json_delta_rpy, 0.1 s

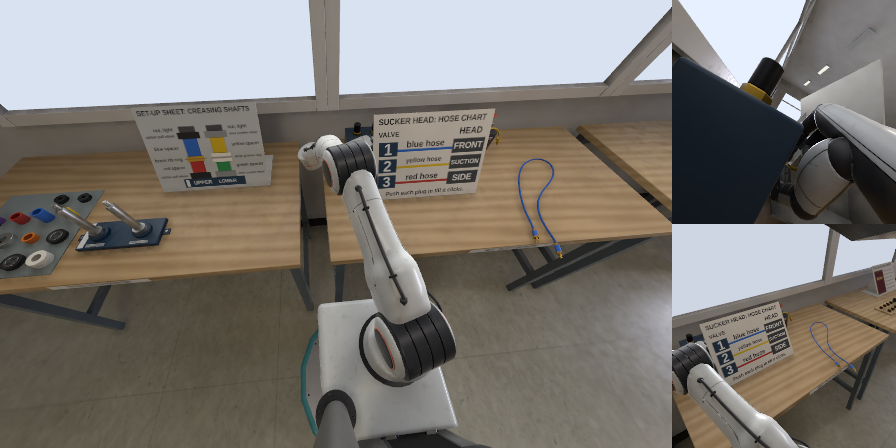R 752 -101 883, 11 -74 -67, -4 -68 74, 0, tips 24 53 154, 26 80 156, 9 64 89, -14 61 79, -31 59 72. Base. Camera 13 150 1518, 56 -5 -83, -10 -100 0

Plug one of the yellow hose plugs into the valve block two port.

{}
